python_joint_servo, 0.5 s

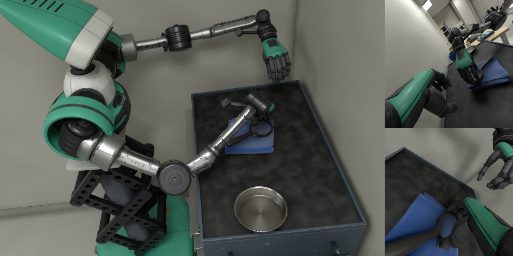R joints 58 18 -39 77 68 -83 -36, 560 -35 43, 0 0 -100, 30 96 0, 74, tips 15 -1 125, 21 85 126, 4 91 125, -13 89 122, -28 86 109. L joints 85 17 -52 30 111 -84 -75, 643 99 145, 4 -37 -93, -10 92 -37, 41, tips 15 -19 124, 21 -75 125, 4 -75 125, -13 -75 122, -28 -78 109. Torso joints 312. Camera 398 -898 889, -6 72 -69, 99 -4 -13
right.servo_j([1.016, 0.316, -0.675, 1.343, 1.181, -1.448, -0.629])
right.gripper.move(0.074)
right.move_thumb(0.015, -0.001, 0.125)
right.move_index(0.021, 0.085, 0.126)
right.move_middle(0.004, 0.091, 0.125)
right.move_ring(-0.013, 0.089, 0.122)
right.move_little(-0.028, 0.086, 0.109)
left.servo_j([1.482, 0.301, -0.903, 0.529, 1.944, -1.466, -1.303])
left.gripper.move(0.041)
left.move_thumb(0.015, -0.019, 0.124)
left.move_index(0.021, -0.075, 0.125)
left.move_middle(0.004, -0.075, 0.125)
left.move_ring(-0.013, -0.075, 0.122)
left.move_little(-0.028, -0.078, 0.109)
torso.move(0.312)

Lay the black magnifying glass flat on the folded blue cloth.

right.servo_j([1.013, 0.314, -0.677, 1.339, 1.178, -1.442, -0.633])
right.gripper.move(0.077)
right.move_thumb(0.015, -0.003, 0.124)
right.move_index(0.021, 0.087, 0.126)
right.move_middle(0.004, 0.093, 0.125)
right.move_ring(-0.013, 0.090, 0.122)
right.move_little(-0.028, 0.087, 0.109)
left.servo_j([1.482, 0.302, -0.903, 0.531, 1.944, -1.466, -1.302])
left.move_middle(0.004, -0.075, 0.126)
